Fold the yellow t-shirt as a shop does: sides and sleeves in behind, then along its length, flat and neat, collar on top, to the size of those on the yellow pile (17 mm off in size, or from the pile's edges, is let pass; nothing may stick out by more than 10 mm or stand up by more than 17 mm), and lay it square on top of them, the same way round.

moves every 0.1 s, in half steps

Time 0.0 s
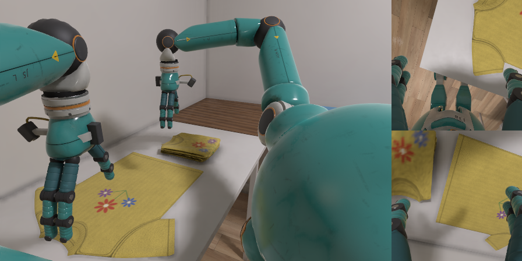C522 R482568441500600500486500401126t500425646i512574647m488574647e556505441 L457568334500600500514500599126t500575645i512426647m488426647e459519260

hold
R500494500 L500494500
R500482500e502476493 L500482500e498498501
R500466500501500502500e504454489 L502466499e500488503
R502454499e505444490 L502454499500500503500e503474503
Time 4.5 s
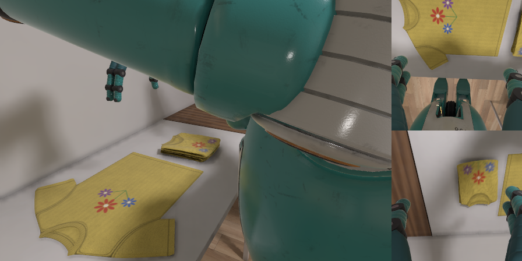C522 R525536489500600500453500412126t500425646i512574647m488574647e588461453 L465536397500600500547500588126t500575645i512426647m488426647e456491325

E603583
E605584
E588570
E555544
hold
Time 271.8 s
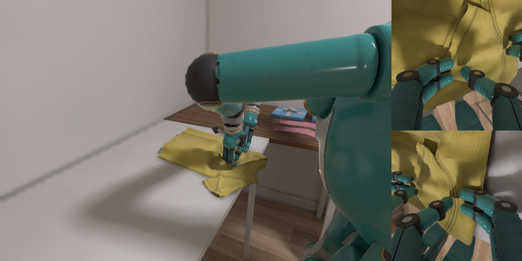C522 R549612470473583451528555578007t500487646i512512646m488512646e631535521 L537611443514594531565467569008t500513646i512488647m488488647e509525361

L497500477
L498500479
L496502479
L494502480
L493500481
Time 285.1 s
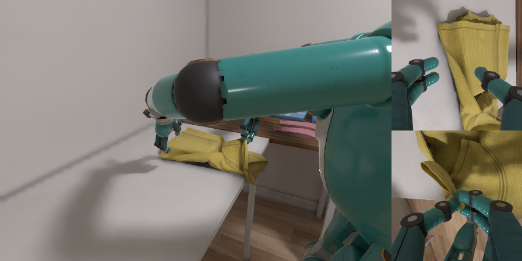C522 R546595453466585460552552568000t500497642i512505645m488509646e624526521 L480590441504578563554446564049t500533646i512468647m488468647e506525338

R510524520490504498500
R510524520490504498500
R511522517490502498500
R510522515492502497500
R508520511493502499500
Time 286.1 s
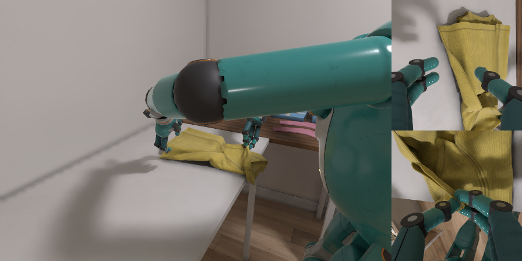C522 R550603459466581452555559560000t500497642i512505645m488509646e630529522 L480590441504578563554446564049t500533646i512468647m488468647e506525338

hold
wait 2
L499504503496494497500
L497508508495488494500t500498500i500501500m500501500
L498512513492484493500i500502500
L497514511492482493500t500499500i500501500
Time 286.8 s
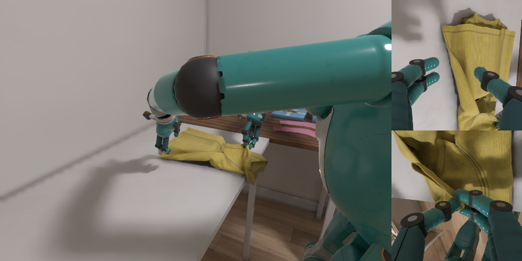C522 R550603459466581452555559560000t500497642i512505645m488509646e630529522 L480592443502581559545447571047t500532646i512468647m488468647e506525341

L498514513491482491500t500496499i500504499m500504499
L498516513489480492500t500497500i500504500m500504500
L498518514489478492500t500495499i500504499m500504499
L496516513489478492500t500497500i500503500m500503500
L498518513489478492500t500496499i500503499
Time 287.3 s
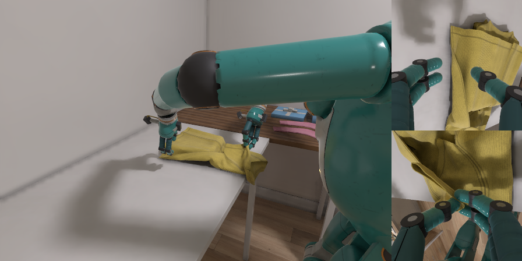C522 R550603459466581452555558560000t500497642i512505645m488509646e630529522 L479596446498585552528450582038t500528645i512472646m488472646e506523349

L498518513489476492500t500493498i500506499m500506499
L498520514489476492500t500499500i500501500m500501500
L498520514490476494500t500495499i500504499m500504499
L497516515491478496500t500501502i500501501m500501501
L496516513491478496500t500498500i500502500m500502500
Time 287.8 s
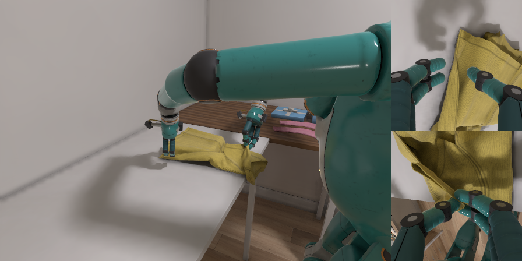C522 R550603459466581452555558560000t500497642i512505645m488509646e630529522 L478602450493590542504458591029t500523645i512477646m488476646e508523359

L498516513493478495500t500500501i500501501m500501501
L499514512493480495500t500497500i500502500m500502500
L499512512494482497500t500493498i500505499m500505499
L498508510495486498500t500499500i500501500m500501500
L498506505496492500500m500501500
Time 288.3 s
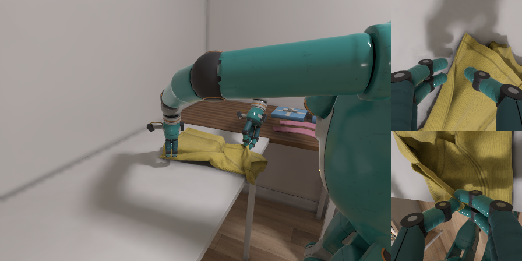C522 R550603459466581452555559560000t500497642i512505645m488509646e630529522 L478605452490593536489463592022t500519644i512480646m488480646e511524367

Li500499501
Lt500502501
hold
hold
L500508500
L498514501
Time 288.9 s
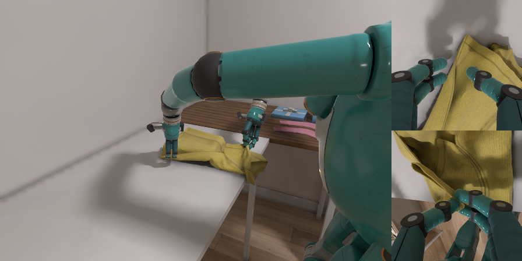C522 R550603459466581452555559560000t500497642i512505645m488509646e630529522 L478606452490593534488464593026t500522646i512479647m488479646e512525368

L498518501
L496516502
L499516503
L499516503
L500514500
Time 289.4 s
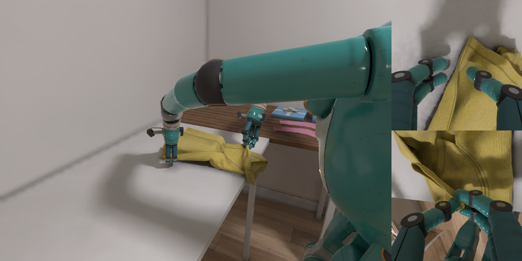C522 R550603459466581452555559560000t500497642i512505645m488509646e630529522 L477611453490593535488464593026t500522646i512479647m488479646e513528370

L500512500
L500510500
L500510500
L500508500
Lt500498500i500502500m500502500
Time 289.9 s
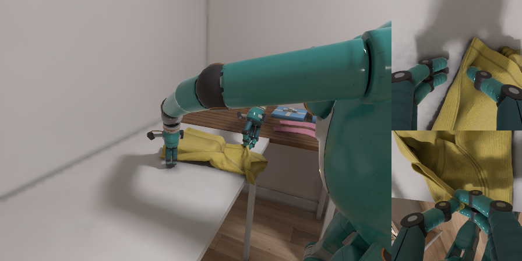C522 R550603459466581452555559560000t500497642i512505645m488509646e630529522 L477613453490593535488464593026t500522646i512479647m488479646e514530370

L499502503t500496499i500503499
Lt500492498i500506499m500505499
L498502505t500486495i500511497m500509497
L498502505t500487495i500511497m500510497
L501500506t500485493i500513495m500513495
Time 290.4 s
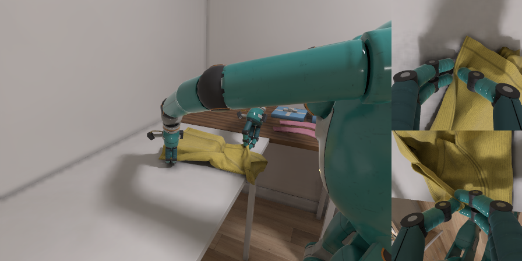C522 R550603459466581452555559560000t500497642i512505645m488509646e630529522 L477614454490593535488464593001t500508641i512490644m488489644e515531372

L500500504t500505504i500498502m500498503
L500500504t500507504i500496502m500495502
L500500504t500500502i500502501m500500501
L500502504t500487494i500511496m500510496
Lt500487494i500510496m500510496
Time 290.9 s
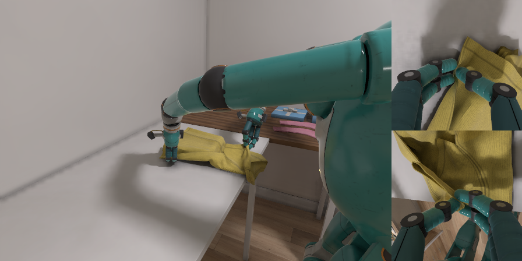C522 R550603459466581452555559560000t500497642i512505645m488509646e630529522 L477614455490593535488464593000t500506642i512493644m488491644e515532373

L499502503t500504503i500498502m500500502
L500500504t500501502i500500501m500498502
L502502504t500493497i500506498m500505499
L502502504t500482490i500515493m500513494
Lt500482490i500515493m500515493
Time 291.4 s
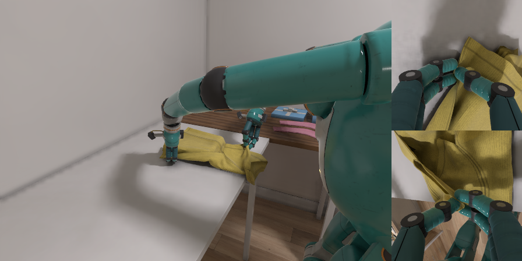C522 R550603459466581452555559560000t500497642i512505645m488509646e630529522 L477614456490593535488464593000t500505643i512493645m488493645e516532374

Rt500515491 Lm500513494
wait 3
L496492497
L497486495502502499500
L497480495503504501500
L499480494502506504500
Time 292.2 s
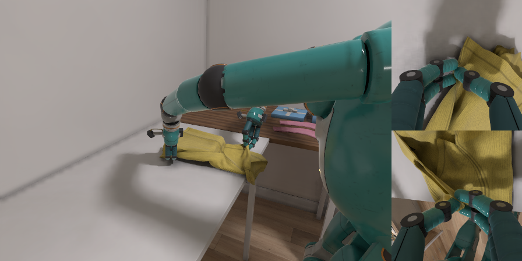C522 R550603459466581452555559560000t500497642i512505645m488509646e630529522 L477612455490593536489463592000t500505643i512494645m488493645e515531372

L497476495502506504500
L501476497501506502500
L502474499502506504500
L502474499500508504500
L503472501499508507500
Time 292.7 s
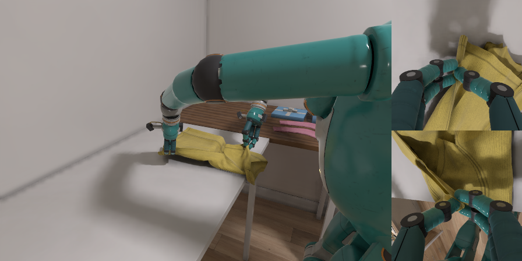C522 R550603459466581452555559560000t500497642i512505645m488509646e630529522 L477605454489592537496462592000t500505643i512494645m488493644e512526368

L505470506501508506500
L505472504501508506500
L505476504500510509500e495474496
L505478506500510509500e497474499
L506482508499510507500
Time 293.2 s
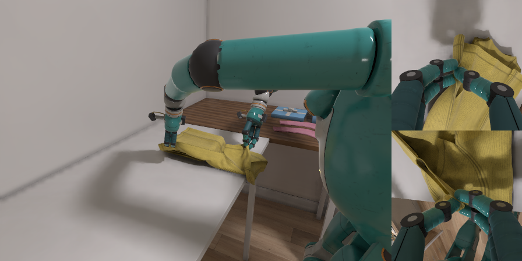C522 R550604459467581452555559560000t500497642i512505645m488509646e630529522 L478598455485591539506462592000t500505643i512494645m488493644e511519367

L506484511499508507500
L507488514497508508500
L508488516498506510500
L511488517497506511500
L512492519496506509500
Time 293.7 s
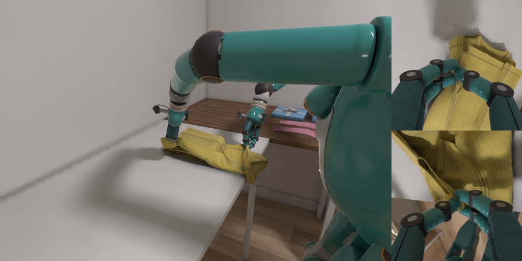C522 R550603459466581452555559560000t500497642i512505645m488509646e630529522 L480594459480590538516464592000t500505643i512494645m488493644e512515370

L513494520495504507500
L512496519497504506500
L510496515497504506500
L505498509498502505500
hold
